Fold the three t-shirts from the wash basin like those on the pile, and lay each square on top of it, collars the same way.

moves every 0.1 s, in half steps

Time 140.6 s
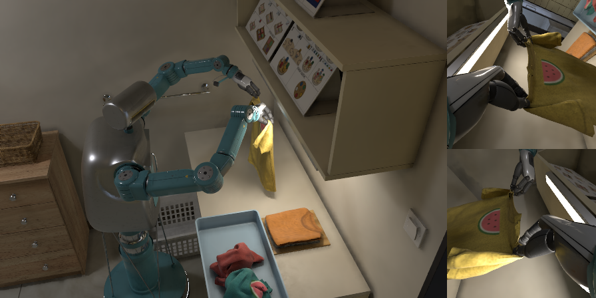C537 R541737611556581518521466592000t515539626i518553626m504548626e480738524 L531738669559581502449534579000t514462625i519449626m504450625e428727710

R555514508524518486500 L554514511483482479500
R552512507524520486500 L551512510483480479500
R552512505524520486500 L549512508483480479500e509508496
R551514508524518486500 L549514510481482480500
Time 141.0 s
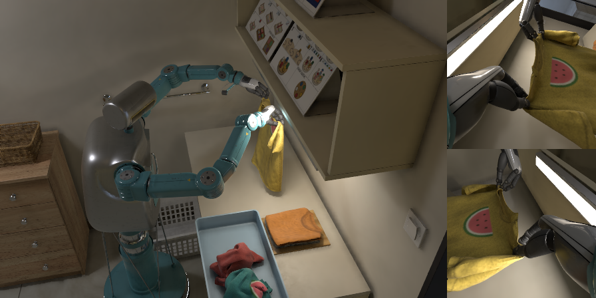C537 R554740613567570523529446579000t515539626i518553626m504548626e481744525 L544741671571571501445554564000t514462625i519449626m504450625e430730710

R549516508524518486500 L549512510481482480500
R542514509521516487500 L545512510484482481500
R537508507518514491500 L535510501487488484500
R534506504518512491500e502516514 L530506501490490485500e525550497
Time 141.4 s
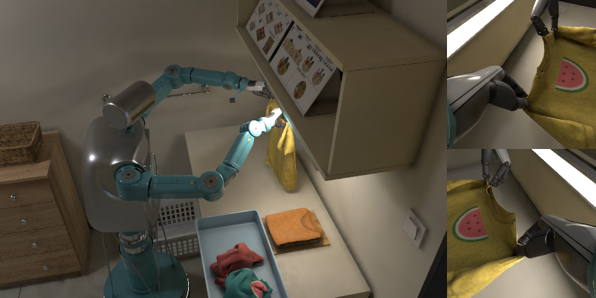C537 R563742615575562525533433567000t515539626i518553626m504548626e482752529 L552743672579562501447567552000t513462625i519449626m504450625e433729707

R537506507516510491500e500524526 L538508508488488487500
R543508506513510495500 L547506515487488490500
R546510507514508497500 L548506513487492490500
R545510505513508495500 L545506510490492491500
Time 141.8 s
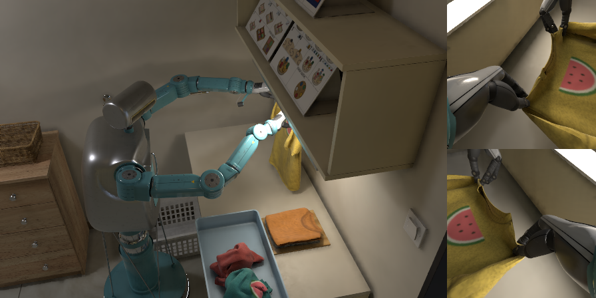C537 R573744616579556526534425557000t515539626i518553626m504548626e482756536 L562744674583556502449575542000t513462625i519449626m504450625e440741704

R543510506513508495500 L545506510490492491500
R542508509513508495500 L545506510488492492500
R542506509514506497500 L545508510488492492500
R542506509514506497500 L545508510490492491500
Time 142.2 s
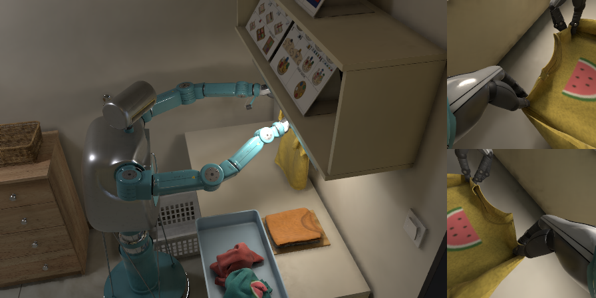C537 R582745618581551528535419548000t515539626i518553626m504548626e480757546 L571745676586552502451580533000t513462625i519449626m504450626e447747697

R538506504513508495500 L540508508490494491500
R529512503512508497500 L531512507488494492500
R513516501507506501500 L514516503493494499500
R496520500502502506500e504514488 L497524499496496506500
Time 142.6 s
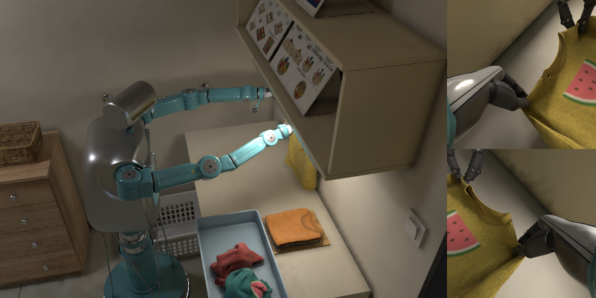C537 R586748619582549528536416541000t515539626i518553626m504548626e478754558 L576749677587550502452583526000t513462625i519449626m504450626e452751689

R483524496499500509500 L483524496499500507500
R476530494497500510500 L477526496499500509500
R470532495497500510500 L471528497497500510500
R467534494497500510500 L466530496497500510500
